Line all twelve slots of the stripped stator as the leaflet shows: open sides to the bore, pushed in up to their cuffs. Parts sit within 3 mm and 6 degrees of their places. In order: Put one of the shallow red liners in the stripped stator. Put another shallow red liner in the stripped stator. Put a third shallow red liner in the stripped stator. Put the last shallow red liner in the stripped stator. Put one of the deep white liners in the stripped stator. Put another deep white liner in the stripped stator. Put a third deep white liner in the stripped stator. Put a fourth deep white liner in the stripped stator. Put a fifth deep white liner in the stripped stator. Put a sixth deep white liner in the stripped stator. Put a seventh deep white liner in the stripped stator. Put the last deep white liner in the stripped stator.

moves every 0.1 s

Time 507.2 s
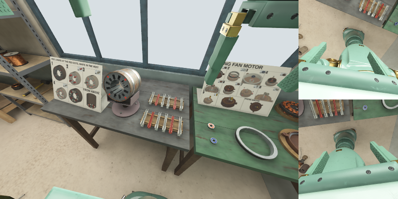C545 R542526283501600499599498483110e608496261 L466503289500600500599500483110e406483277

hold
B499498501
B496493503
R501500499 L501499499 B493486505
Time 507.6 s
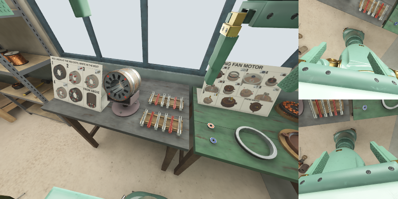C545 R542526283502600499599498483110e608495261 L466503289500600500599500483110e406483277

B489478508
B486472511
B483466513
B481461514
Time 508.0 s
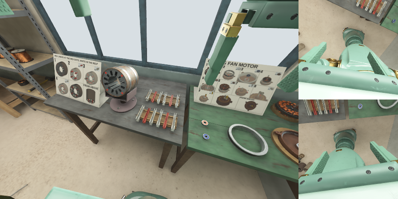C545 R542526283502600499599498483110e607496262 L467503289500600500599500483110e405483278

B479458515
B478457516
B477455517
B478457516
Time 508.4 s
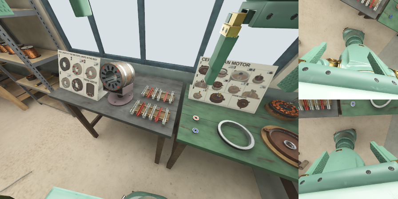C545 R542526283501600499599498483110e607496262 L466503289500600500599500483110e404483279

B480459515
B481462514
B483467512
B486473510
